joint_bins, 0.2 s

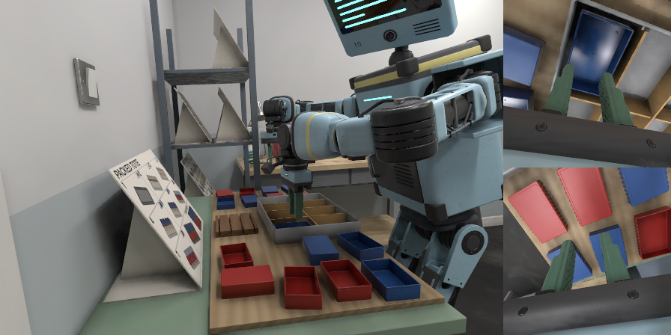R joints 102 56 -85 117 -90 93 -21, 413 -255 174, 0 0 -100, 99 -14 0, 29. L joints 92 37 -88 109 -101 88 -101, 430 144 87, 0 0 -100, 12 -99 0, 30. Torso joints 490. Base. Camera 610 909 344, -8 -98 -16, -99 9 -5

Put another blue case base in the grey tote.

128 128 128 128 128 128 128 68 126 136 130 139 126 129 157 69 128 128 128 128
